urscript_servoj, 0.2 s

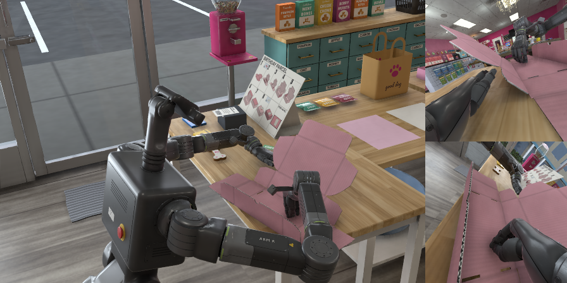R joints 89 39 -73 103 86 -62 -11, 526 -56 776, 1 1 -100, 34 94 2, 0, tips 12 48 122, 21 48 125, 4 51 125, -12 51 121, -28 53 109. L joints 81 36 -63 40 136 -82 -70, 629 221 747, -19 -55 -81, -39 80 -45, 29, tips 56 -104 74, 27 -143 97, 4 -154 102, -17 -142 101, -40 -123 85. Torso joints 129. Base. Camera -290 -1135 1738, 40 80 -45, 88 -47 -5
servoj([1.5485, 0.6803, -1.2724, 1.7900, 1.4977, -1.0810, -0.1863]) # right
rq_move(255) # right
set_thumb([0.012, 0.048, 0.122]) # right
set_index([0.021, 0.048, 0.125]) # right
set_middle([0.004, 0.051, 0.125]) # right
set_ring([-0.012, 0.051, 0.121]) # right
set_little([-0.028, 0.053, 0.109]) # right
servoj([1.4178, 0.6294, -1.0911, 0.7058, 2.3817, -1.4342, -1.2136]) # left
rq_move(177) # left
set_thumb([0.056, -0.104, 0.074]) # left
set_index([0.027, -0.143, 0.097]) # left
set_middle([0.004, -0.154, 0.102]) # left
set_ring([-0.017, -0.142, 0.101]) # left
set_little([-0.040, -0.123, 0.085]) # left
set_torso([0.129])
set_base([0.000, 0.000, 0.0000])

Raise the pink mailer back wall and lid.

servoj([1.5622, 0.6860, -1.2601, 1.7989, 1.5145, -1.1050, -0.1905]) # right
set_thumb([0.019, 0.073, 0.107]) # right
set_index([0.019, 0.032, 0.117]) # right
set_middle([0.005, 0.043, 0.121]) # right
servoj([1.4123, 0.6396, -1.0794, 0.7352, 2.3778, -1.3925, -1.2171]) # left
rq_move(176) # left
set_thumb([0.055, -0.105, 0.075]) # left
set_middle([0.004, -0.153, 0.102]) # left
set_ring([-0.017, -0.145, 0.097]) # left
set_base([0.000, 0.000, -0.0001])
